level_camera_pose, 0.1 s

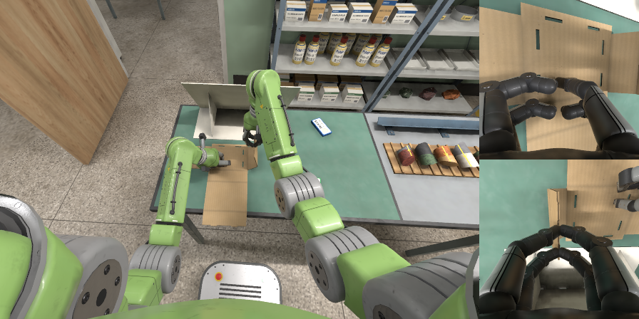R 56 624 473, -3 100 0, -100 -3 3, 0, tips 18 -3 146, 18 6 146, -18 4 146, -18 -5 145. L -79 720 436, 37 85 36, 92 -38 -6, 0, tips 0 0 147, 18 -11 108, -18 -11 108, -18 11 108. Base. Head 4 58. Camera 1597, 0 85 53, 100 0 0
R514656368497600500400497503000t500500500i500500500m500500500r500500500 L480680359537585536592462494000t500500500i500500500m500500500r500500500 B500500500 E500500

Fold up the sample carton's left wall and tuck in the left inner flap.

R516658369497600500400497503000t500522487i500468480m500470480r500531481 L480683358537586535593463495000t500499500
